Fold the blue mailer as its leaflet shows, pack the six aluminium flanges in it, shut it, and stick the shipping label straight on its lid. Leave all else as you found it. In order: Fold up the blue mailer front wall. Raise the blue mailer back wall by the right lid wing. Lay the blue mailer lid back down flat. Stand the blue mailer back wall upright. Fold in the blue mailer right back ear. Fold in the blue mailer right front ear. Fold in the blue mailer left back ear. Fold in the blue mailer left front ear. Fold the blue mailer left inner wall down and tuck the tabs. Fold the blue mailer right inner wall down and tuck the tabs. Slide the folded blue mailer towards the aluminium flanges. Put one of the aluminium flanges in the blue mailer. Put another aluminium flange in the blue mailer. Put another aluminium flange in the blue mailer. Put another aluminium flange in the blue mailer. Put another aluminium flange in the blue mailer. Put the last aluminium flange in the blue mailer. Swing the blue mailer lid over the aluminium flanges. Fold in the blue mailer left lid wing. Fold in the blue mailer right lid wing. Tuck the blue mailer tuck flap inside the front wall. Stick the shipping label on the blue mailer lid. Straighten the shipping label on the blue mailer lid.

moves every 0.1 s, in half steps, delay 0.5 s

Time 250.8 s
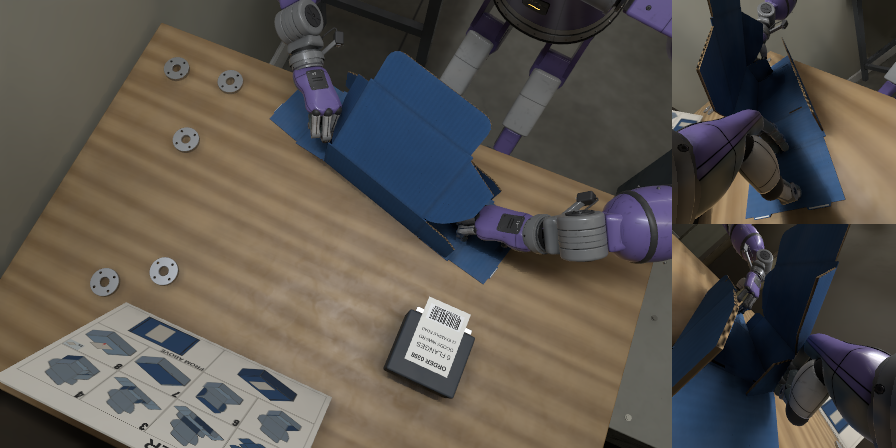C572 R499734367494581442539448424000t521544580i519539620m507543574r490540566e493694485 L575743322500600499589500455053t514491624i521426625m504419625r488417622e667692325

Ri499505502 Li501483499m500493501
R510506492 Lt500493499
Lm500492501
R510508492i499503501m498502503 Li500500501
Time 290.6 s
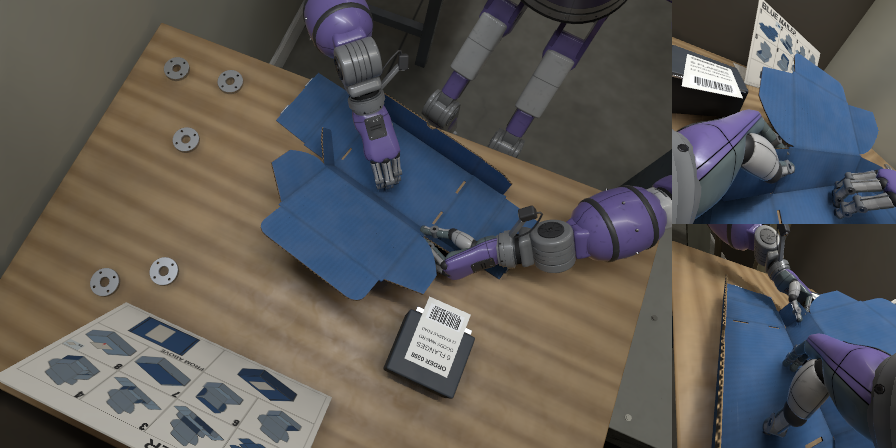C572 R528743361509600499526497404081t515498624i521594626m504594625r488595622e497706455 L544736320435545561566493575000t517461624i522447626m504451624r488457620e659703337

Rt501503501 Lt497494498i499506498m500501500
L500510502t500501500i500499500m500499500r500499500
Rm500502501 L500508504t499500500
L500506504t499501500m500499500r500499500
Ri500499500m500501500 Lt499501500i499500500m500498500r500498500
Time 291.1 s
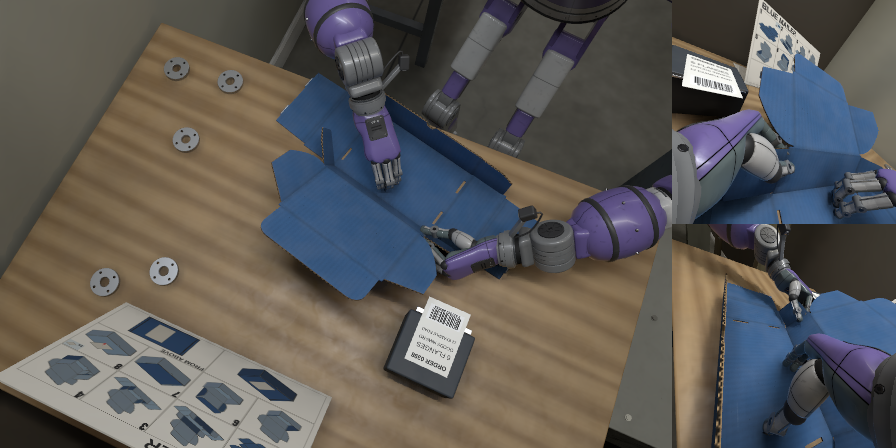C572 R528743361508600500526498404081t515498624i521594626m504594625r488595622e497706455 L544736320435545561566493575000t517461624i522447626m504451624r488457620e659703337

Rt500508501i500496500m500499500 L498500500t499505499i499496499m500494500r500494500
Rt500511501i500495501m500498500 Lt497512500i500492498m500488501r499482501
Lt497517500i500483498m500483501r499477502
Rt500509501 Lt498518500i500484499m500481501r499476501
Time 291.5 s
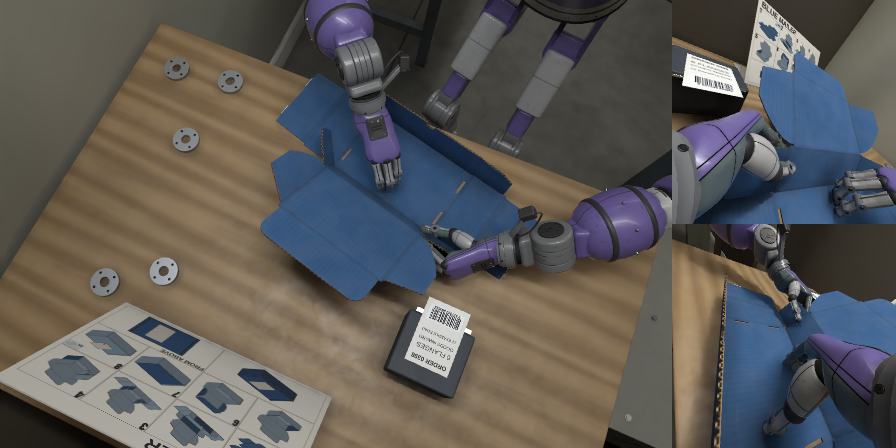C572 R528743361508600500526498404081t515498625i521594626m504593625r488595622e497706455 L544736320435545561566493575000t519462624i522444627m504450624r488456620e659703337

Rt500508501m500498501 Lt499515500i499484500r500486501
Rt500509501 Lt500507500m500489500r500489500
L498502496r500493500
Lm500496500
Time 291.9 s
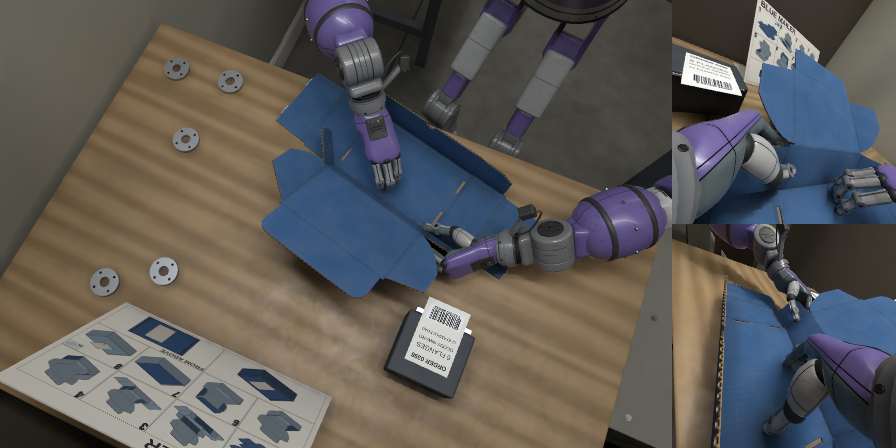C572 R528743361508600500526498404079t515498625i521591626m504593625r488595622e497706455 L544736320435545561566493575009t517467624i521442626m504444624r488449620e660703337

Rt500510501
hold
hold
L514500488
